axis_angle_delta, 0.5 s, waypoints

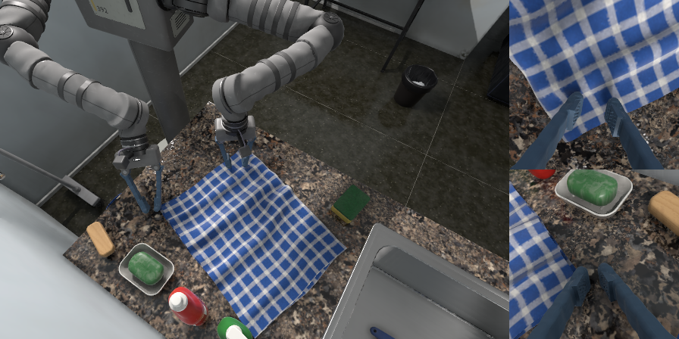R 557 325 28, 56 36 -74, 52 -85 -2, 12. L 343 483 33, 9 5 -99, 47 -88 0, 30. Camera 744 660 774, -46 -14 -87, -36 93 4

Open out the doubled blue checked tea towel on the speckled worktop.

right position: -1.6 2.4 -0.3; rotation: 0.05 -0.08 -1.00 0.3
left position: 0.0 0.0 -0.3; rotation: 0.08 -0.53 0.84 0.1
